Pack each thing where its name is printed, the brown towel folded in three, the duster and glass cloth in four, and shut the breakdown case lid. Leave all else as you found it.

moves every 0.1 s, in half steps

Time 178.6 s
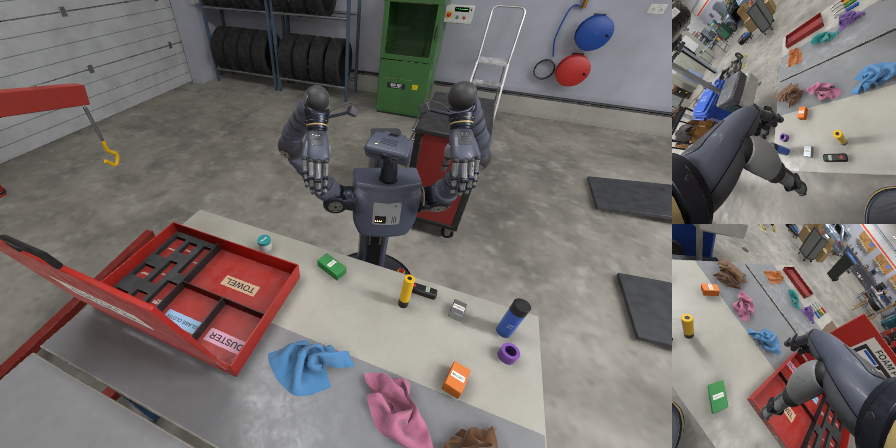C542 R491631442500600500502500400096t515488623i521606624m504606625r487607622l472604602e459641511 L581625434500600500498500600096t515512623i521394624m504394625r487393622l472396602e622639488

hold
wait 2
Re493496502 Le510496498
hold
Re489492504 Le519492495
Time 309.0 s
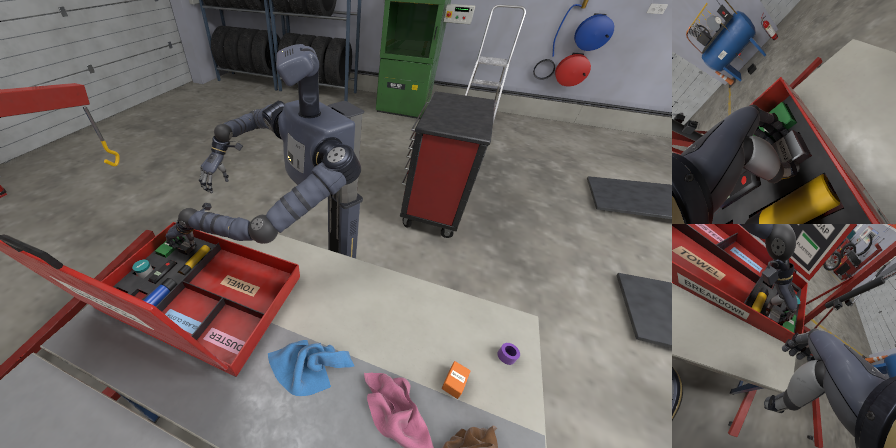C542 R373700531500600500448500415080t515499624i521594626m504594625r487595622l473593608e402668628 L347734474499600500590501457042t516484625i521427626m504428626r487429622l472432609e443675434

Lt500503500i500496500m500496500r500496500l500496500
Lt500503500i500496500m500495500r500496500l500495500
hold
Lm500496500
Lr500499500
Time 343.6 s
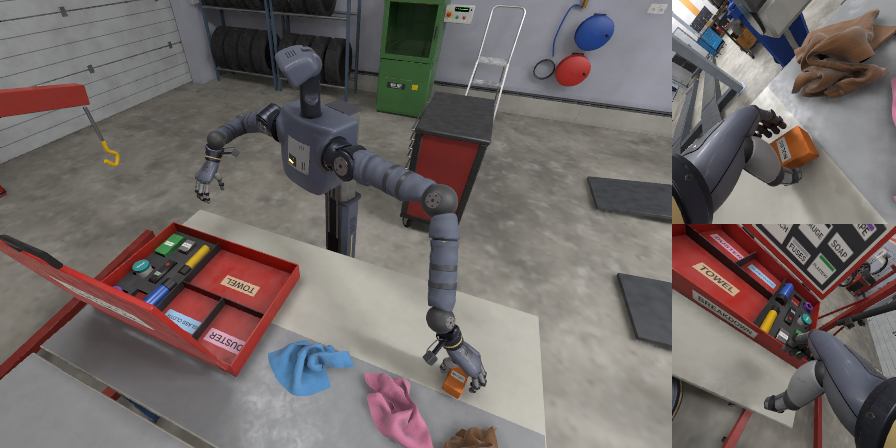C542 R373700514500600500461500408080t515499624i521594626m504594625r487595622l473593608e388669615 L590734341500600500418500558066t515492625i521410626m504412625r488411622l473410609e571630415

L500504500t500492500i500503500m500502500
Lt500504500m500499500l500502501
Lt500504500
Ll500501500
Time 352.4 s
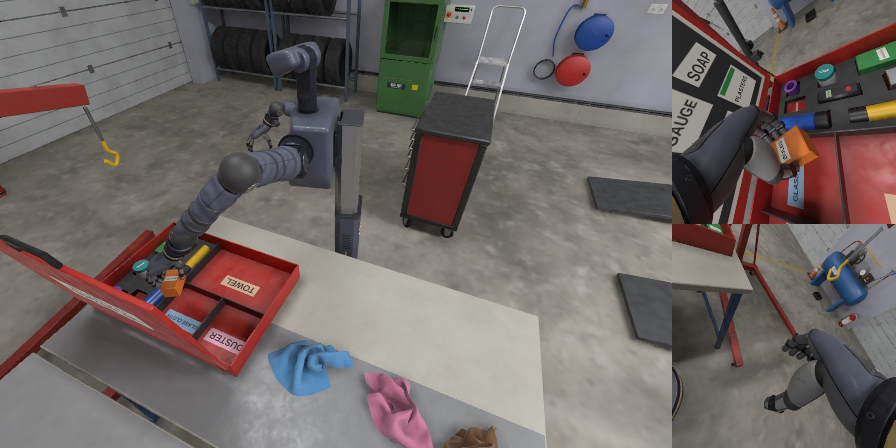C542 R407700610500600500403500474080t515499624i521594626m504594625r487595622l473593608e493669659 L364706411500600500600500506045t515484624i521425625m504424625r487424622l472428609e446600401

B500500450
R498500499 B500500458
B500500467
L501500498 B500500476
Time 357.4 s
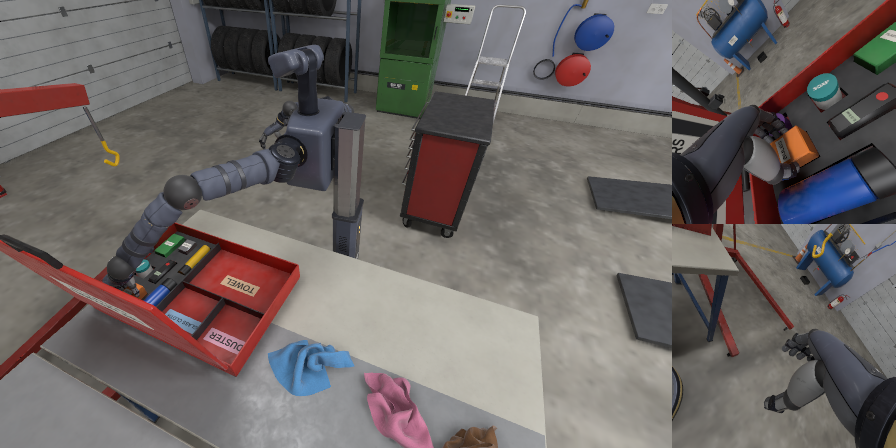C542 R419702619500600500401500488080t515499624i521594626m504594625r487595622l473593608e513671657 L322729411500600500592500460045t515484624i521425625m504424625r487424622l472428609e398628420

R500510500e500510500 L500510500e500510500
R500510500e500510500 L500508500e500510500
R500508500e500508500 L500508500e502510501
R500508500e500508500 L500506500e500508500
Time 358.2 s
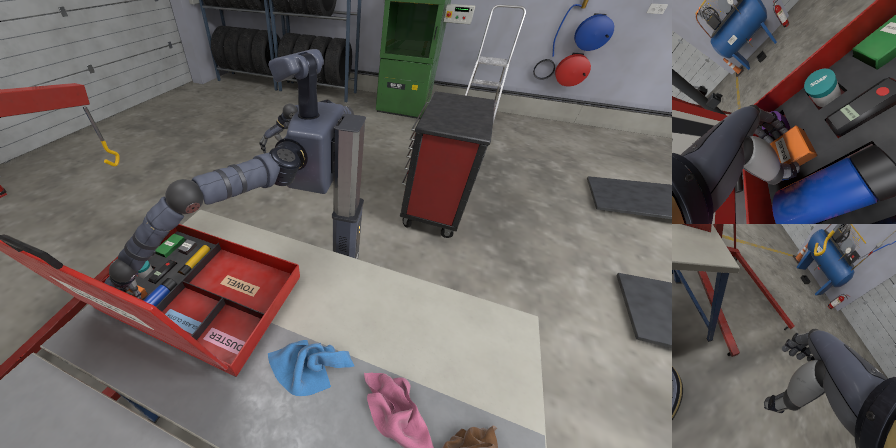C542 R419706619500600500401500488080t515499624i521594626m504594625r487595622l473593608e513675657 L322732411500600500592500460045t515484624i521425625m504424625r487424622l472428609e398631420

Le497502500
L500500500
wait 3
Lt501488498i500507499m500504499r501502500
Lt500497500i500502500m500501500r500501500
Lt500501500i500499500m500499500r500499500l500499500
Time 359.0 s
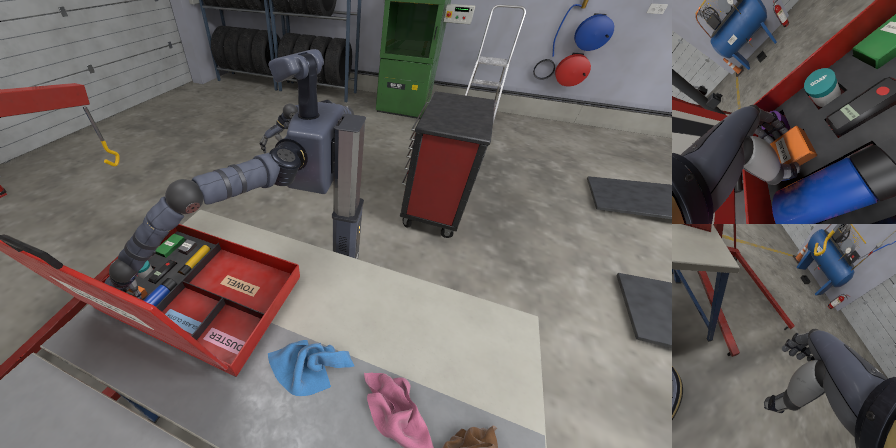C542 R419706619500600500401500488080t515499624i521594626m504594625r487595622l473593608e513675657 L322732411500600500592500460046t516486624i521424626m504424625r488424622l472428609e398631420

Lt500502500i500497500m500497500r500497500l500497500
Lt500503500i500496500m500496500r500496500l500496500
Lr500496500l500496500
Lt500501500i500498500m500498500r500497500l500494500
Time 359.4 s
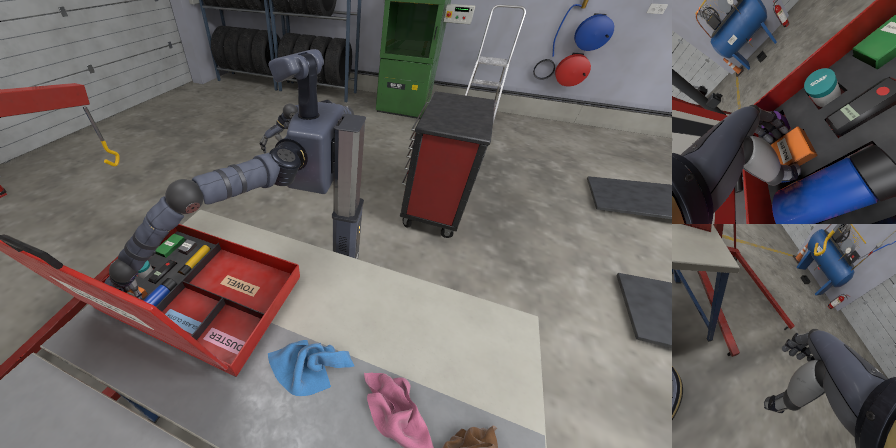C542 R419706619500600500401500488080t515499624i521594626m504594625r487595622l473593608e513675657 L322732411500600500592500460053t515489624i521420626m504420625r487420622l472424609e398631420

Ll500493500
Lt500499500i500499500l500494500
hold
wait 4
L500500503
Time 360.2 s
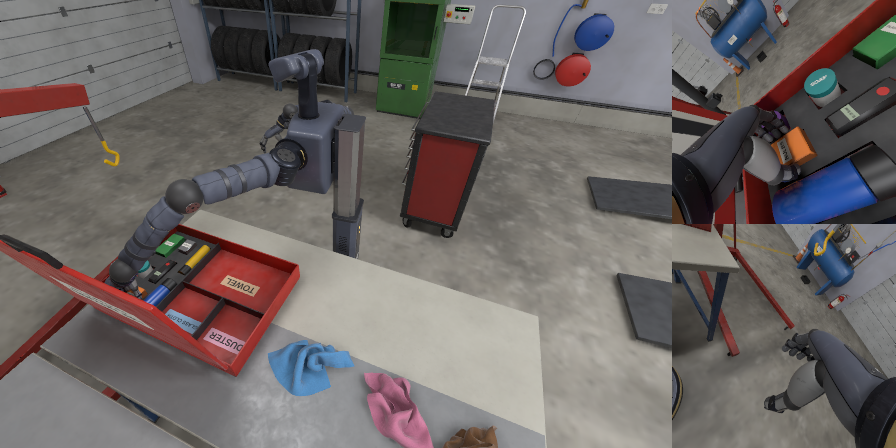C542 R419706619500600500401500488080t515499624i521594626m504594625r487595622l473593608e513675657 L322732411500600500592500460053t515488624i521419626m504420625r488419622l472417609e398631420

hold
L500500500
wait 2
R500494500 L500494500
R500480500e499480502 L500480500e501480498
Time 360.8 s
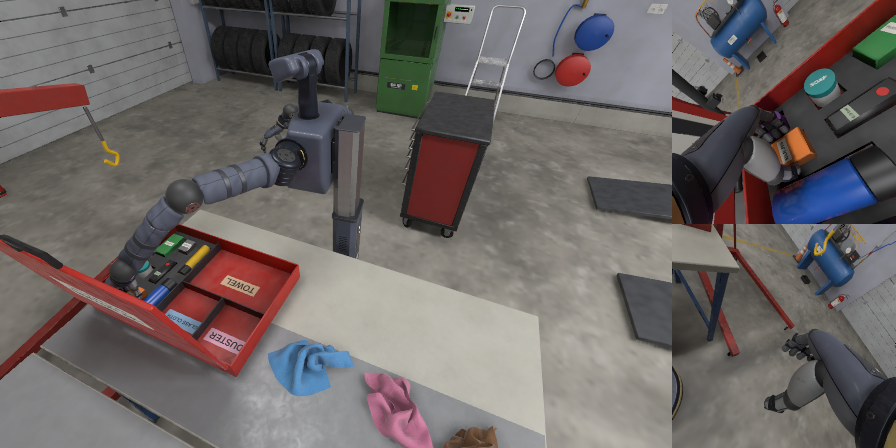C542 R419705619500600500401500488080t515499624i521594626m504594625r487595622l473593608e513675657 L322732411500600500592500460053t515488624i521419626m504420625r488419622l472417609e398631420

R500464500e499462502 L500462500e500464500
R500452500e499454502 L500450500e500452500
R501450498e499454502 L502450501e503450500
R500452500e499456502 L500454503e500454500
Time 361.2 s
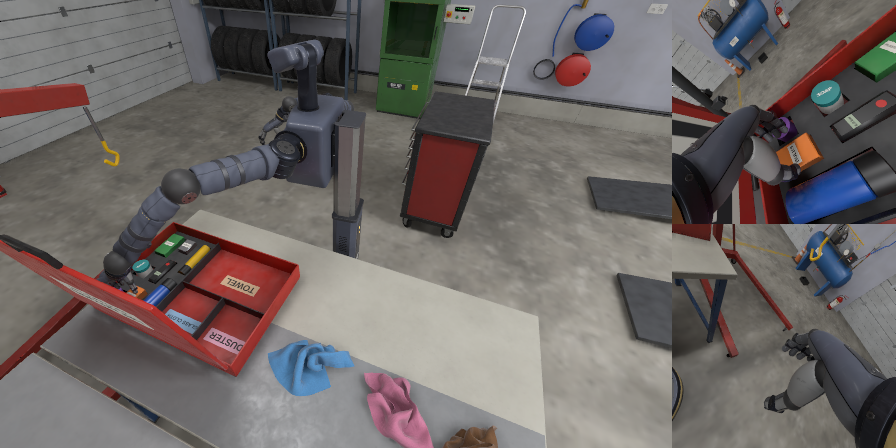C542 R419696619500600500401500488080t515499624i521594626m504594625r487595622l473593608e513665658 L322722411500600500592500460053t515488624i521419626m504420625r488419622l472417609e398622420

R500460500e500460500 L500460500e500458500
R500466500e503462497 L500466500e499464502
R500480500e504472495 L500478500e497476500
Le497492500
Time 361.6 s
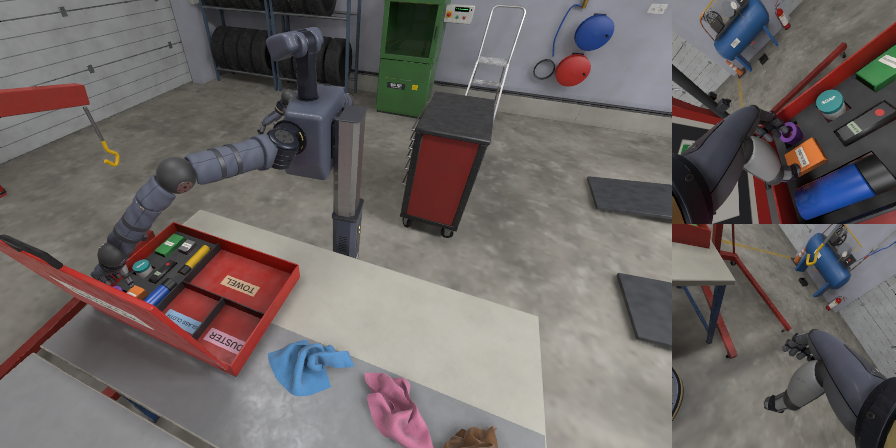C542 R419688619500600500401500488080t515499624i521594626m504594625r487595622l473593608e513657657 L322715412500600500592500460053t515488624i521419626m504420625r488419622l472417609e398614420

hold
hold
hold
hold
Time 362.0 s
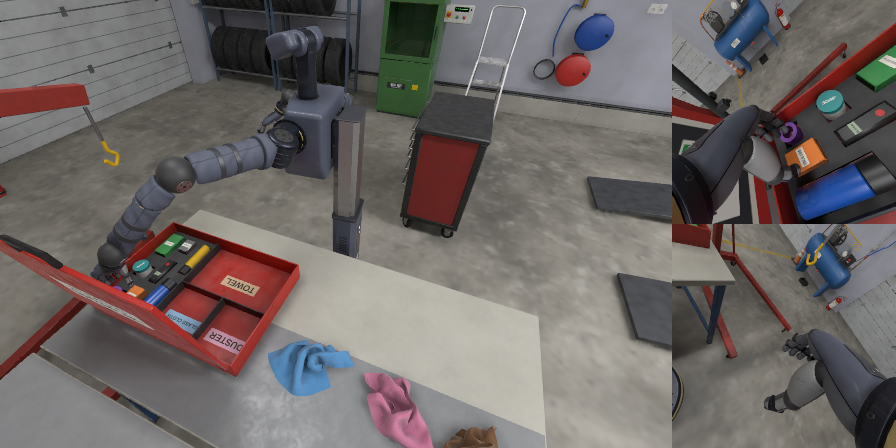C542 R419689619500600500401500488080t515499624i521594626m504594625r487595622l473593608e513658657 L322715411500600500592500460053t515488624i521419626m504420625r488419622l472417609e398614420

L503492505
L506484512
L510472523
L513462538500498500500t500499500
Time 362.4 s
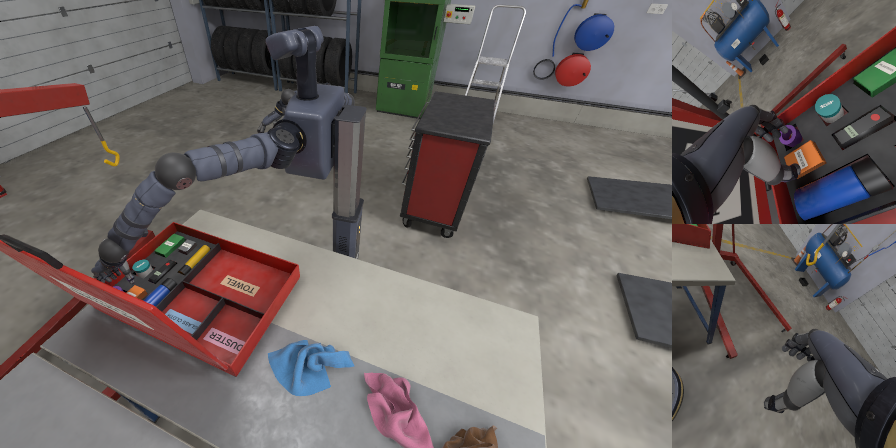C542 R419688619500600500401500488080t515499624i521594626m504594625r487595622l473593608e513657657 L323712414500600500592500460053t515488624i521419626m504420625r488419622l472417609e399610419

L514456555500496500500
L516454567500494500500t500498500i500501500r500501500l500501500
L515454574500490500500t500499500
L514458578500488500500l500501500
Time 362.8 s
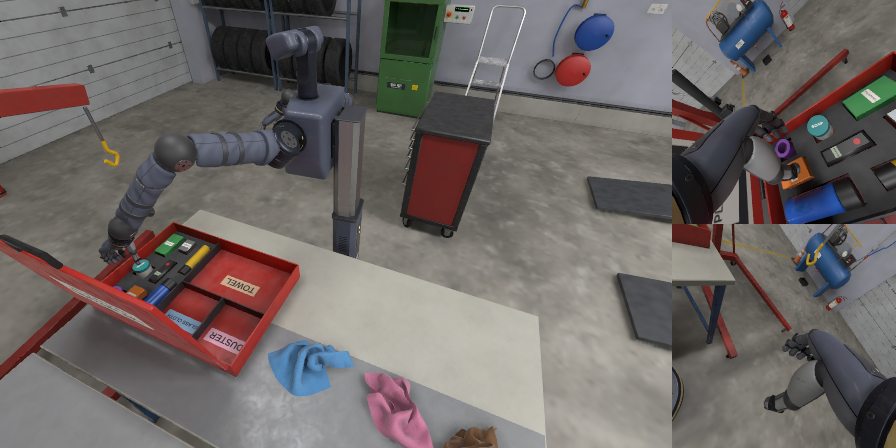C542 R419688619500600500401500488080t515499624i521594626m504594625r487595622l473593608e513657657 L326703426499600500593500464052t516487624i521420626m504420625r488419622l472417609e402597422

L511462581500488500500i500501500m500501500
L511464581501488498500m500501500r500501500l500501500
L510464583501488498500t500494500i500503500
L511464581500488500500t499500500i500501500
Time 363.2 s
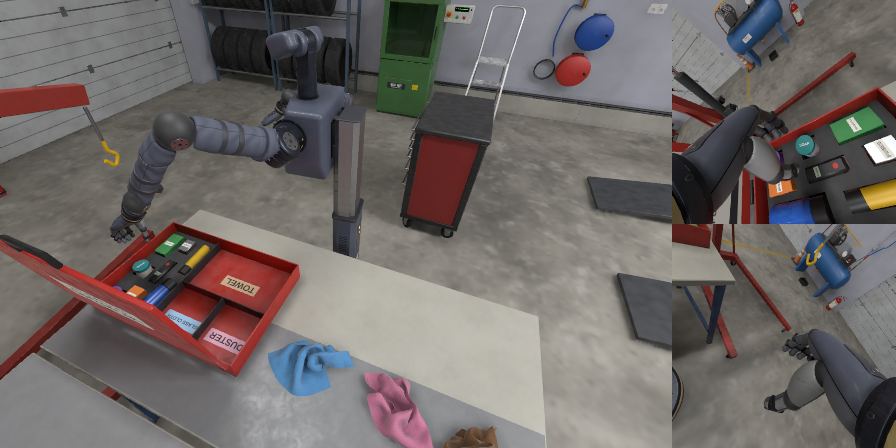C542 R419688619500600500401500488080t515499624i521594626m504594625r487595622l473593608e513657657 L329694446500600500597500474049t516485625i521421626m504420625r488420622l472418609e403586428

L512468571500490500500t500495500i500503500m500502500
L510474557500492500500t500501500i500499500m500501500
L506482541500494500500t500501500i500499500
L502490523
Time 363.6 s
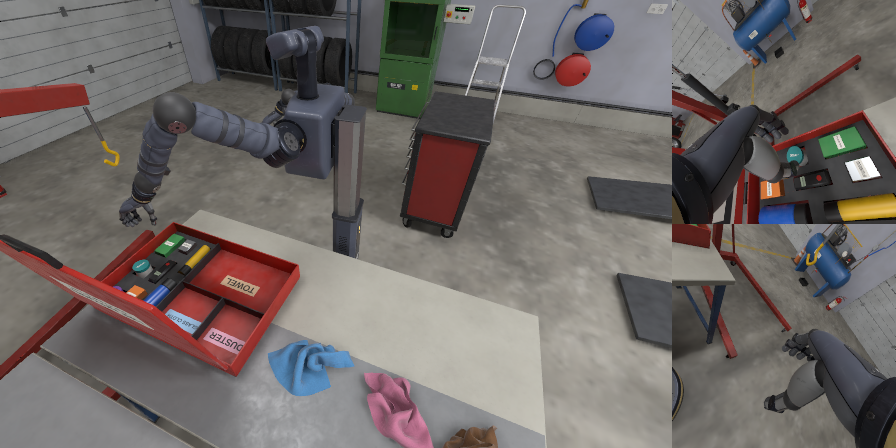C542 R419688619500600500401500488080t515499624i521594626m504594625r487595622l473593608e513657657 L331688458499600499598501481047t515484625i521422626m504422625r488421622l472419609e403579435

L500496510
hold
hold
hold
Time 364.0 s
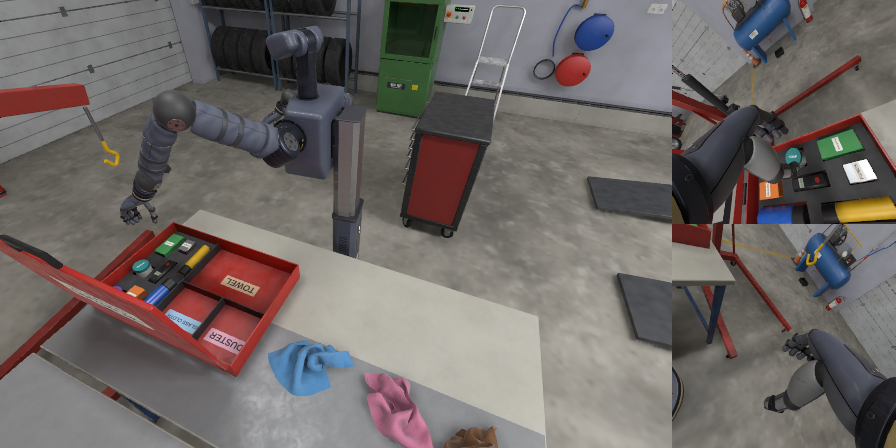C542 R419688619500600500401500488080t515499624i521594626m504594625r487595622l473593608e513657657 L331687460499600500598501481048t515484625i521421626m504422625r488421622l472419609e402578436

B497500498
B488500493
B475500486
B462501478
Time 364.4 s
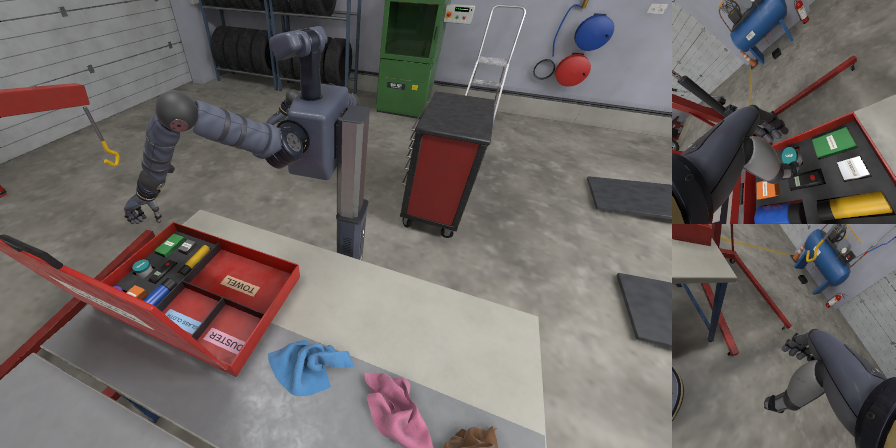C542 R427689619501600500400501491080t515499624i521594626m504594625r487595622l473593608e521657655 L335688462500600500598500478048t515484625i521421626m504422625r488421622l472419609e406578436

R514494499 L511492499 B452501472
B444502468
B439502466
L500500500 B438502465
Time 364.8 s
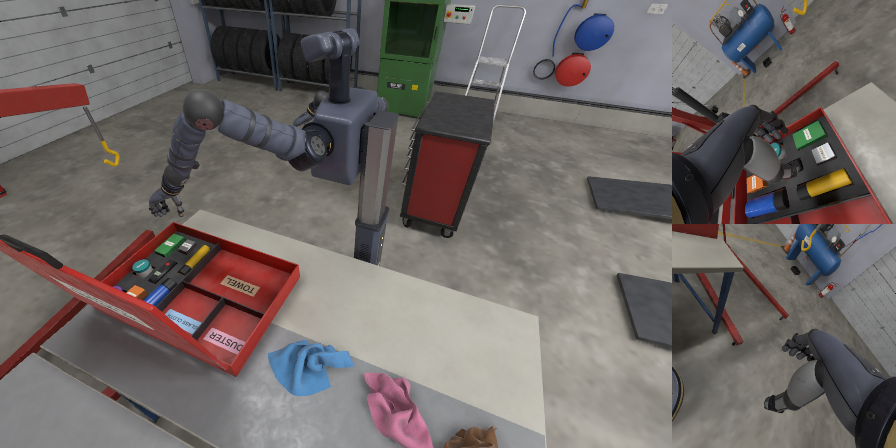C542 R462688617500600500400500501080t515499624i521594626m504594625r487595622l473593608e556658644 L354687470499600500595501468048t515484625i521421626m504422625r488421622l472419609e420578437

B439502467
B443502468
B450501473
R497502500 B460501479
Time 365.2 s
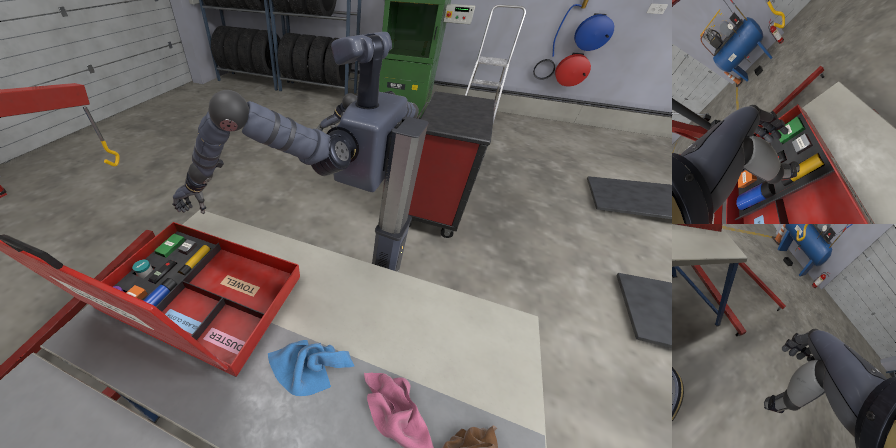C542 R493688611500600500400500510080t515499624i521594626m504594625r487595622l473593608e590658629 L372687474499600500592501460048t515484624i521421626m504422625r488421622l472419609e435578436

L494504501 B472501484
R490502502 L493506499 B485500491
B495500500
B500500506
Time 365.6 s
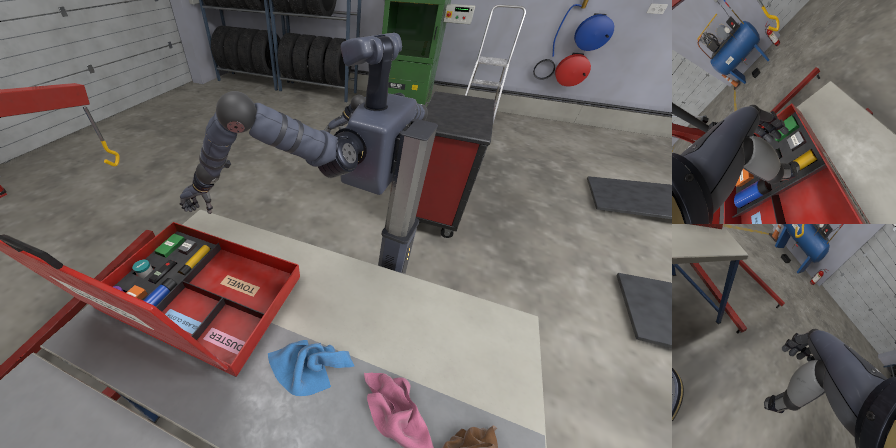C542 R500688609500600500401500512080t515499624i521594626m504594625r487595622l473593608e600658624 L376687475499600500591501458048t515485625i521421626m504422625r488421622l472419609e440578435

L496502502 B501500512
B501500519
B500500525
L503498497 B500500531
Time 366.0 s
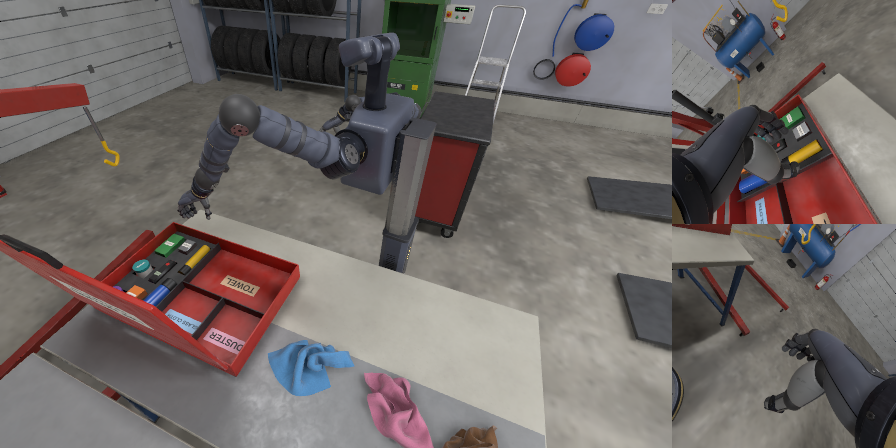C542 R493688606500600500400500505080t515499624i521594626m504594625r487595622l473593608e594657627 L378687465499600500593501464048t515485625i521421626m504422625r488421622l472419609e443578430

R498500499 L500500497500498500500 B500500537
B500500543
R498500499 B500500548
L501500498 B500500553
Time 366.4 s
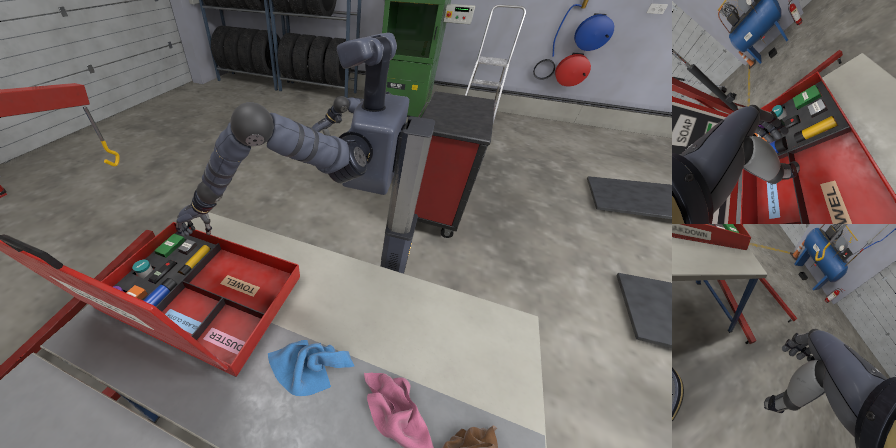C542 R479688598500600500400500492080t515499624i521594626m504594625r487595622l473593608e577657632 L385687442499600500597500477048t515485625i521421626m504422625r488421622l472419609e454578417

B500500558
B500500563
L501500498 B500500568
R498500499 B500500571
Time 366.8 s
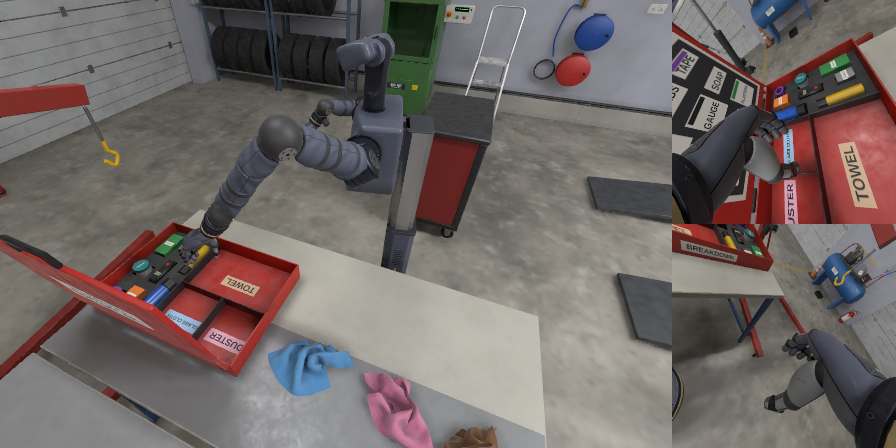C542 R464688586500600500403500475080t515499624i521594626m504594625r487595622l473593608e553657636 L398687416499600499600500494048t515485625i521421626m504422625r488421622l472419609e472578402

B500500574
B500500577
B500500580
L501498498 B500500581
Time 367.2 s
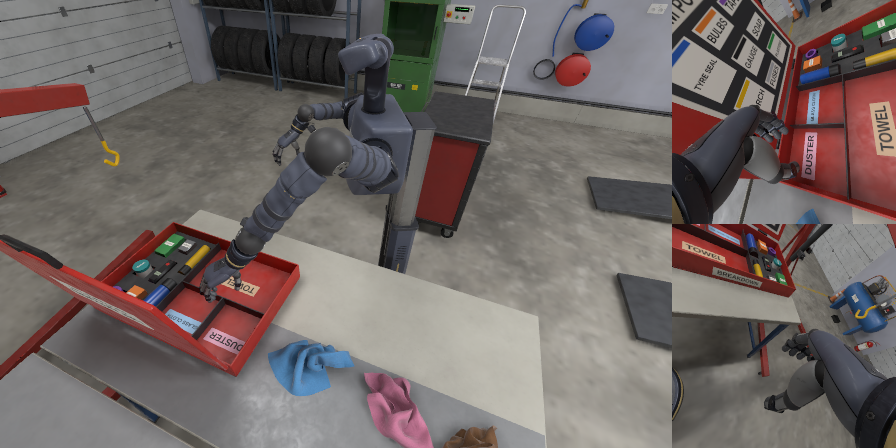C542 R447688565500600500412500453080t515499624i521594626m504594625r487595622l473593608e521657634 L422687384500600499598500518048t515485625i521421626m504422625r488421622l472419609e497578388

B500500583
B500500584
B500500585
B500500585
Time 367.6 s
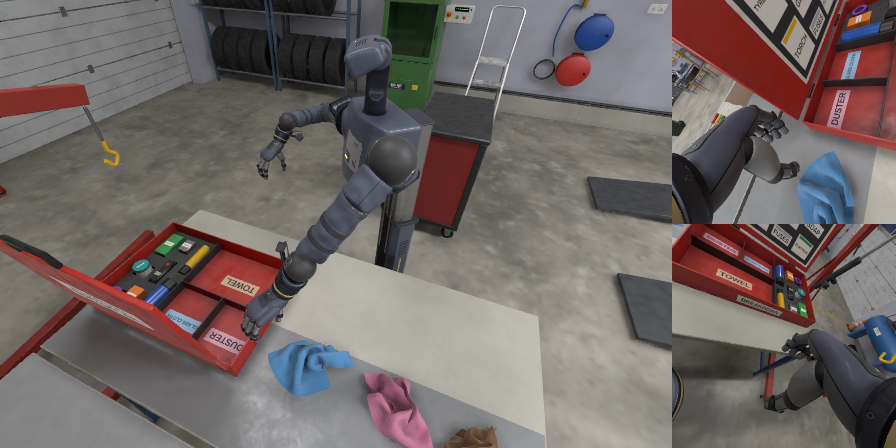C542 R433688535500600500428500430080t515499624i521594626m504594625r487595622l473593608e489657624 L461687355500600499589500545048t515485625i521421626m504422625r488421622l472419609e528578380

B500500585
B500500584
B500500583
B500500581
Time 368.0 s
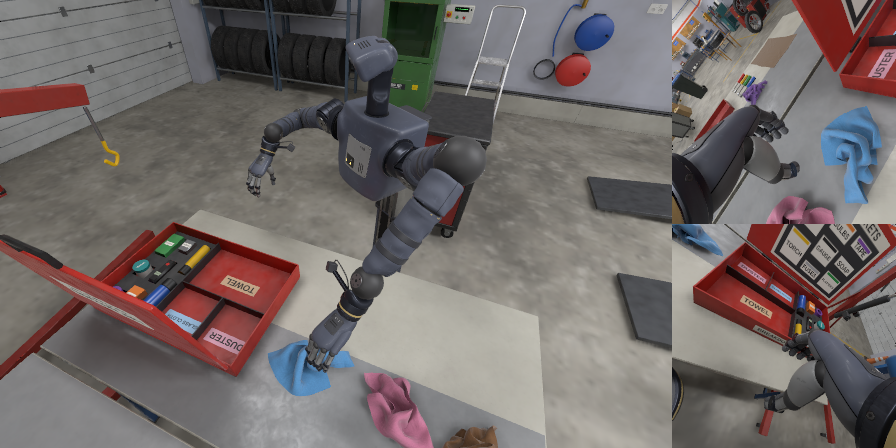C542 R429688506500600500448500414080t515499624i521594626m504594625r487595622l473593608e460657607 L501687338500600499575501566048t515485625i521421626m504422625r488421622l472419609e560578380

B500500578
B500500575
B500500572
L499500502 B500500568
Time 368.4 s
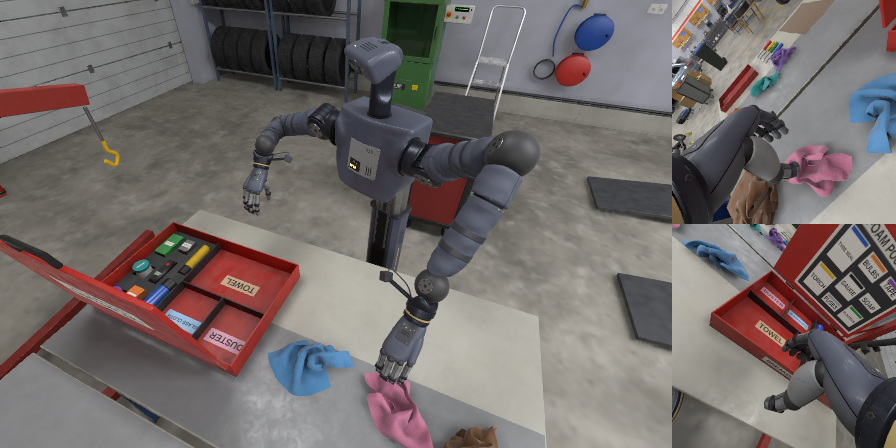C542 R431688480500600500469500405080t515499624i521594626m504594625r487595622l473593608e438657585 L539687333500600499559501581048t515485625i521421626m504422625r488421622l472419609e588578386

B500500564
B500500559
B500500555
B500500550
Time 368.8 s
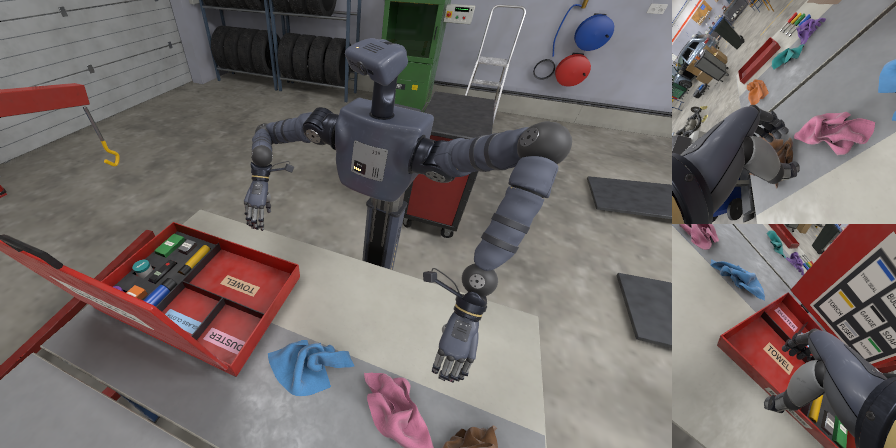C542 R437688461500600500486500401080t515499624i521594626m504594625r487595622l473593608e425657564 L569687335500600499543501590048t515485625i521421626m504422625r488421622l472419609e608578396

B500500544
R499500502 B500500538
L497500500 B500500533
B500500527
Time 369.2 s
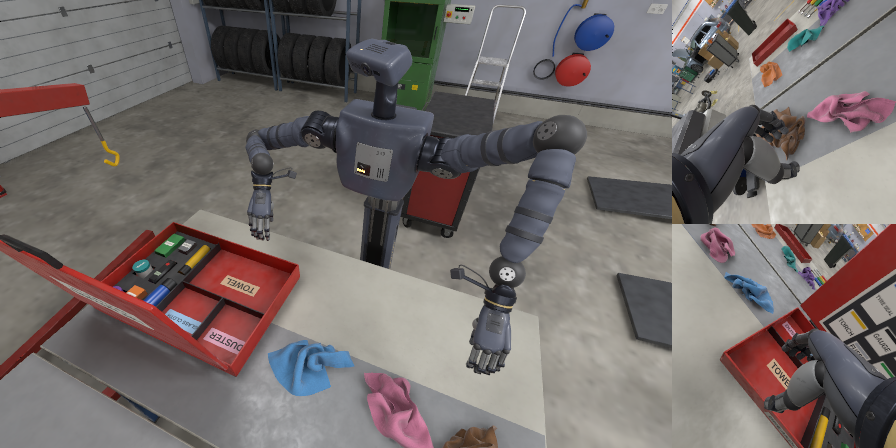C542 R443688449500600500497500400080t515499624i521594626m504594625r487595622l473593608e419657549 L587687339500600499533501594048t515485625i521421626m504422625r488421622l472419609e621578405

B500500520
R499500502 B500500514
L497498500 B500500508
hold
